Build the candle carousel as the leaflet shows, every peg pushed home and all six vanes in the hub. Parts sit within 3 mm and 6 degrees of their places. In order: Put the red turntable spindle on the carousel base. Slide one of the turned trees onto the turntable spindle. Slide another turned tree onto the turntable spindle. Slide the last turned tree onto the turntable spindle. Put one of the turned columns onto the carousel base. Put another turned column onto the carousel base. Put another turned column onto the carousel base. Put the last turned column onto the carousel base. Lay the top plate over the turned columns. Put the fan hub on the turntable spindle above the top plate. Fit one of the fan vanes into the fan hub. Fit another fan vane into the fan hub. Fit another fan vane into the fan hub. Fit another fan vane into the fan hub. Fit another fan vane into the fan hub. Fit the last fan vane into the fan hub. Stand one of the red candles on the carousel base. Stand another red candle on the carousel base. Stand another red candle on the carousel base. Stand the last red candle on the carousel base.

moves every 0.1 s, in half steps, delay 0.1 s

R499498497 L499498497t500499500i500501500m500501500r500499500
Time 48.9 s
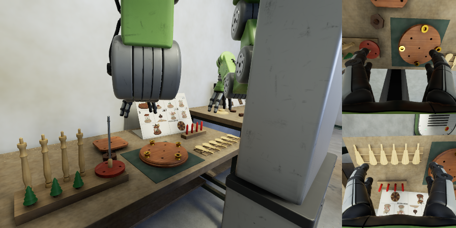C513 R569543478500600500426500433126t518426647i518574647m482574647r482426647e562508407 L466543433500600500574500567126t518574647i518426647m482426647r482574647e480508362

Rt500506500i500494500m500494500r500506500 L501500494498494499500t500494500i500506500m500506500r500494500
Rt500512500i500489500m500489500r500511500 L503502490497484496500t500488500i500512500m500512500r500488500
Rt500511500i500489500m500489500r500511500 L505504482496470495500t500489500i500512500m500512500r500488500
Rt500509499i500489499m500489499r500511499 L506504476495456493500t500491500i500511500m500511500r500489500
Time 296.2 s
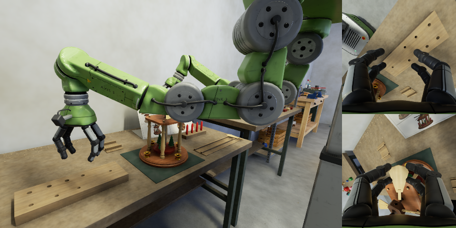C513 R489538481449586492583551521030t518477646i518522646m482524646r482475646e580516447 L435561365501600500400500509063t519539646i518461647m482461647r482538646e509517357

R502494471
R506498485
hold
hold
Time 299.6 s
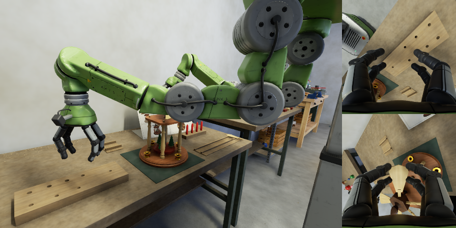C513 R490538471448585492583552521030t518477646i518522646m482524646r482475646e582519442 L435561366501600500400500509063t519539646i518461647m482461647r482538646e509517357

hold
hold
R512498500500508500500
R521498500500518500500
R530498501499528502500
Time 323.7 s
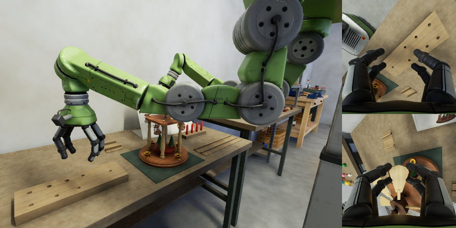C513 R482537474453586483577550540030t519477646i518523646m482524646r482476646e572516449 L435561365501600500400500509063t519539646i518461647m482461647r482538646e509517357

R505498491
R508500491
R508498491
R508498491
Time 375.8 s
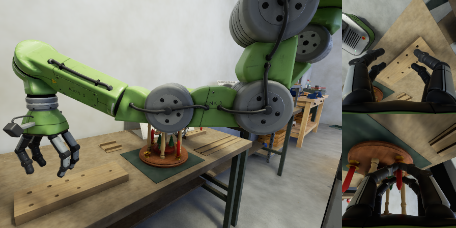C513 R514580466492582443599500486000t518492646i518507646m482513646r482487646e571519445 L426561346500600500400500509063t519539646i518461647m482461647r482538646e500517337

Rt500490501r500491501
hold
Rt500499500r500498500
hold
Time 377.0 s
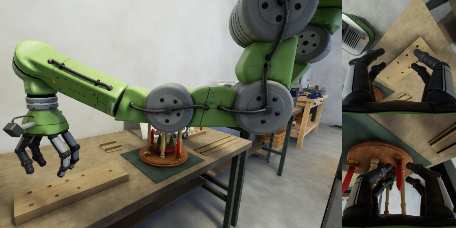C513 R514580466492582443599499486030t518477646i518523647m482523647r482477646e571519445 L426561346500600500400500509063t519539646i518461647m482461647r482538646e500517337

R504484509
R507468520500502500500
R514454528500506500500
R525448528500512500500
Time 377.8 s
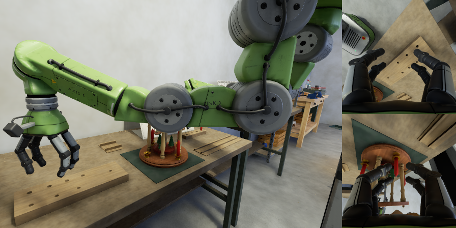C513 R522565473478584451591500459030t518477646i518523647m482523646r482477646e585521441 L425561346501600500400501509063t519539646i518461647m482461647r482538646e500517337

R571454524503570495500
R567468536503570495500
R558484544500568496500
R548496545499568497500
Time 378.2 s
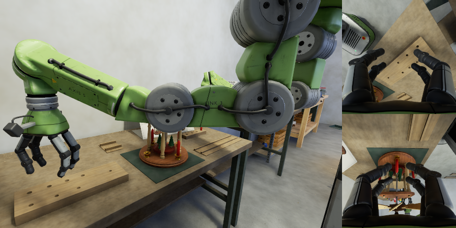C513 R534557478461586467565500424030t518477646i518523647m482523646r482477646e594527435 L426561346501600500400500509063t519539646i518461647m482461647r482538646e500517337

R538504542498568499500
R529508537499570502500
R527510538500570504500
R526512540500570504500
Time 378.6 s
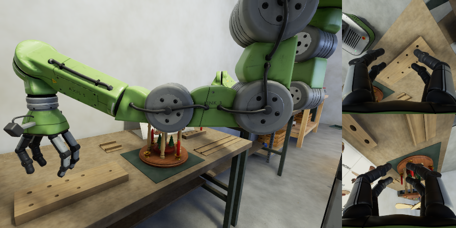C513 R543558489450586492516500401030t518477646i518523647m482523646r482477646e602539430 L426561346500600500400500509063t519539646i518461647m482461647r482538646e500517337

R524516543501570503500
R523520545501570503500
R523524549501570503500
R523526552503570504500
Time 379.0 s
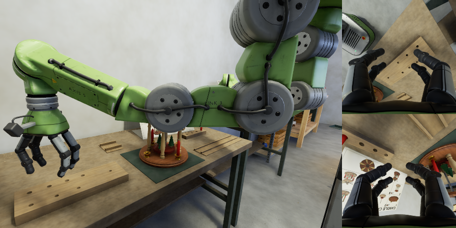C513 R547561498450585517467499406030t518477646i518523647m482523646r482477646e604545424 L426561346500600500400500509063t519539646i518461647m482461647r482538646e500517337

R521528556503570504500
R521528556503570502500
R520528555503570502500
R520528555503570502500
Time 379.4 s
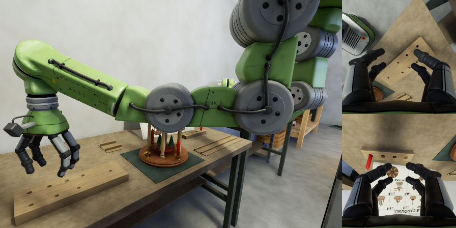C513 R552567511462584540426499432030t518477646i518523647m482523646r482477646e604547422 L426561346500600500400500509063t519539646i518461647m482461647r482538646e500517337

R520528555504570500500
R518526554504570500500
R515526547504564500500
R510524540503554499500
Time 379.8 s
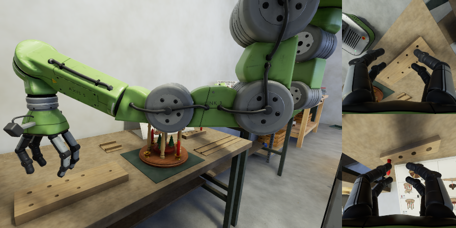C513 R556572521482582554405499469030t518477646i518523647m482523646r482477646e601547424 L426561346500600500400500509063t519539646i518461647m482461647r482538646e500517337

R509528537503536499500
R507532536501520498500
R508538534
R505538532
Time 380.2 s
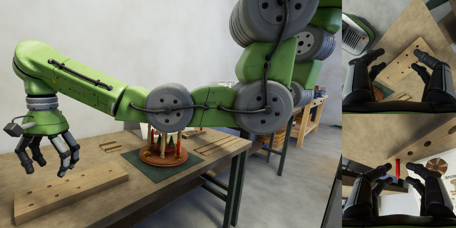C513 R558579530498582558400500497030t518477646i518523647m482523646r482477646e597546430 L426561346500600500400500509063t519539646i518461647m482461647r482538646e500517337

R502536524
R500524516
R501512507
hold
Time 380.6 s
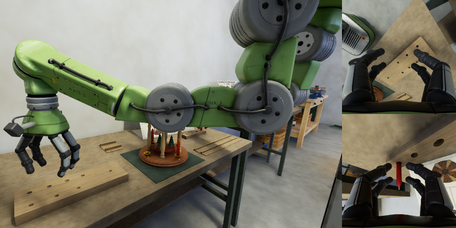C513 R558585535499582558400500497030t518477646i518523647m482523646r482477646e596545432 L426561346500600500400500509063t519539646i518461647m482461647r482538646e500517337

hold
hold
hold
R503500499
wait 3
R503496499t500505500i500495500m500495500r500504500
hold
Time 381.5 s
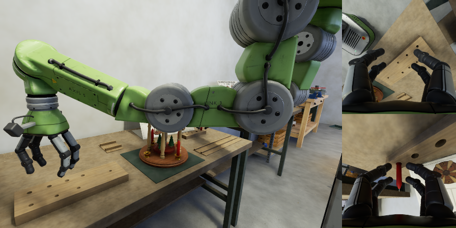C513 R558585535498582558400500497028t518478646i518522647m482523646r482477646e596545432 L426561346500600500400500509063t519539646i518461647m482461647r482538646e500517337

Ri500495500m500495500r500504500
Rt500505500i500495500m500495500r500504500
Ri500495500m500495500r500504500
Rt500504500i500495500m500495500r500504500
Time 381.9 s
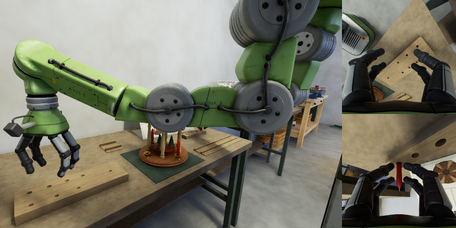C513 R558585535498582558400500497015t518485646i518516647m482516647r482482646e596545432 L426561346500600500400500509063t519539646i518461647m482461647r482538646e500517337

Rt500505500i500495500m500495500r500504500
Ri500495500m500495500r500504500
Rt500505500i500495500m500495500r500504500
R503496499t500505500i500495500m500500499r500499500
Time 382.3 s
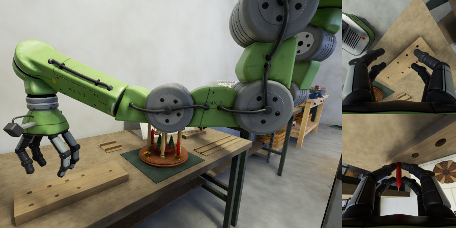C513 R558585535498582558400500497004t518490646i518510647m482512647r482485647e596545432 L426561346500600500400500509063t519539646i518461647m482461647r482538646e500517337

R503484499i500495500m500500499r500499500
R503470499i500497499m500498499r500502499
R500458500t500502498i500495497m500492497r500508497
R500454500t500507496i500488494m500485495r500515495
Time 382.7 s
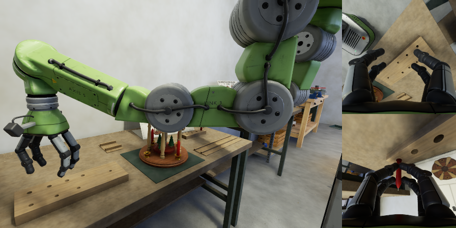C513 R558580535498582558400500497000t518493646i518507646m482512646r482485647e596544433 L426561346500600500400500509063t519539646i518461647m482461647r482538646e500517337

R500458500t500512494i500482491m500479491r500521491
R503470499t500505498i500492496m500488496r500512496
R503486499t500501499i500498499m500494498r500506498
Rt500500499i500499499
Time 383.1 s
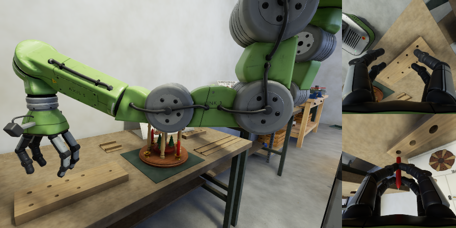C513 R558574535498582558400500497000t518494646i518506646m482511647r482486647e595543434 L426561346500600500400500509063t519539646i518461647m482461647r482538646e500517337

Rm500494498r500506498
R503498499
Rt500501500
hold
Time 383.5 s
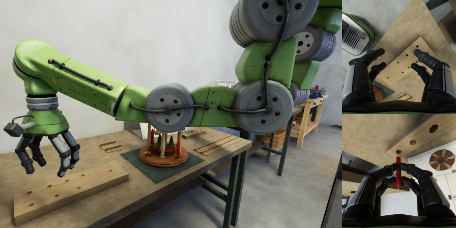C513 R558574535498582558400500497000t518493645i518506645m482511647r482486647e595543434 L426561346500600500400500509063t519539646i518461647m482461647r482538646e500517337

hold
Rt500502499i500497499
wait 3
R491500483t500502500e496516495
R480500466
R468502438
R464498418
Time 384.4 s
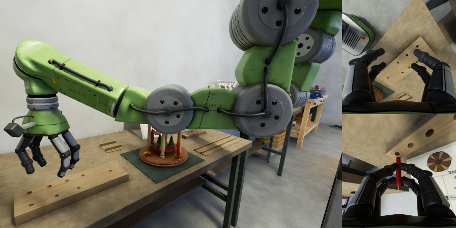C513 R556574531498582558400500497000t518493646i518506646m482511647r482486647e595546430 L426561346500600500400500509063t519539646i518461647m482461647r482538646e500518337

R468502397t500502499
R476498388
R484498385
R490498384
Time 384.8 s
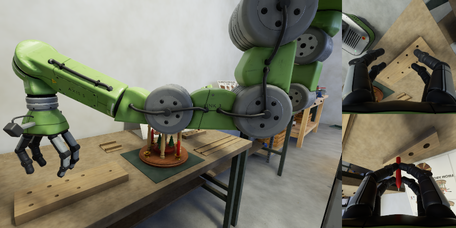C513 R549574513498581558400500497000t518493646i518506646m482511647r482486647e597549421 L426561346501600500400500509063t519539646i518461647m482461647r482538646e500518337

R494498384
R494496384
R497496383
R499494384
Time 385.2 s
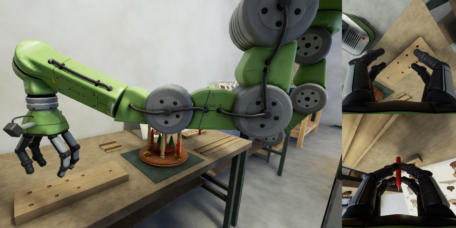C513 R547573489498581558400500497000t518493646i518506646m482511647r482486647e604552408 L426561346501600500400501509063t519539646i518461647m482461647r482538646e500518337

R500496385
R500496385
R500496385
R497494383
